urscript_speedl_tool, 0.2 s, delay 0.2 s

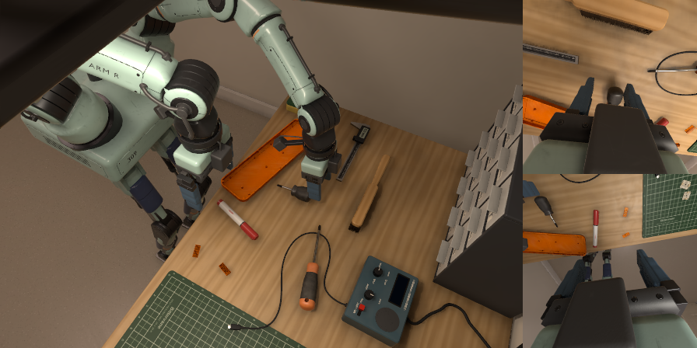R -97 574 388, 0 100 0, -48 0 -87, 94. L 138 747 496, 13 99 -6, -45 0 -89, 56. Camera 800, 0 82 58, 100 0 0

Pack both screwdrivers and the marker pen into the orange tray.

speedl(in_tool([0.000, 0.000, 0.000, 0.00, 0.00, 0.00]), a=5) # right
rq_move(0) # right
speedl(in_tool([-0.004, -0.001, 0.030, 0.00, 0.00, 0.00]), a=5) # left
rq_move(103) # left
